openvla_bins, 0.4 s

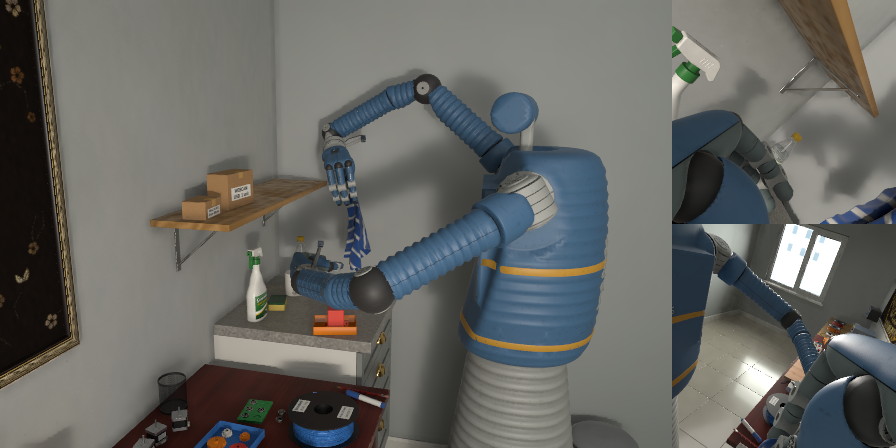R 57 -97 2028, 22 98 -1, -9 2 -100, 0, tips 26 66 199, 37 86 201, 7 82 200, -22 81 193. L -25 142 1955, 64 5 77, 76 14 -64, 57, tips 26 -33 198, 37 -116 199, 7 -116 199, -22 -117 193. Camera 1637, 0 -98 -21

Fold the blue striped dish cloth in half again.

124 130 128 132 142 147 0 128 128 128 128 128 128 128 128 128 128 128 128 128 128 128 128 128 128 94 128 128 128 128 128 128 128 128 128 128 128 128
